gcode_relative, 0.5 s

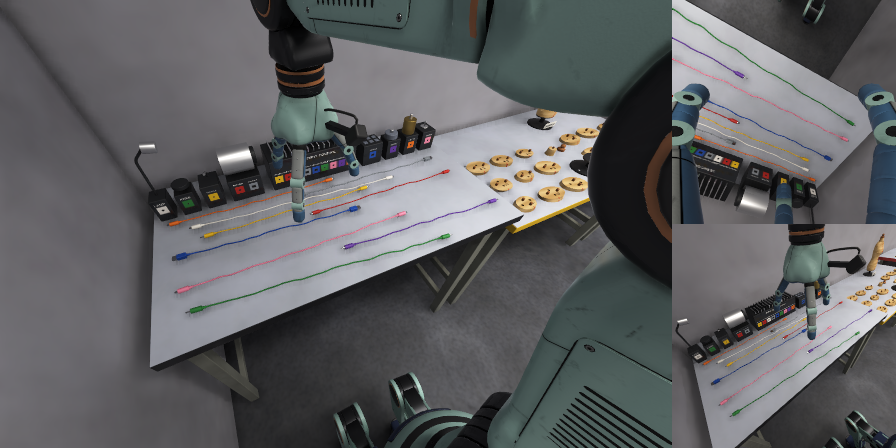R 393 91 348, 1 0 -100, 0 100 0, 142, tips 0 -82 147, 71 41 147, -71 41 147. Base. Camera 44 179 632, 62 -24 -74, -37 -93 0

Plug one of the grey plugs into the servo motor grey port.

M100 (base) 101.1 48.7 -0.2
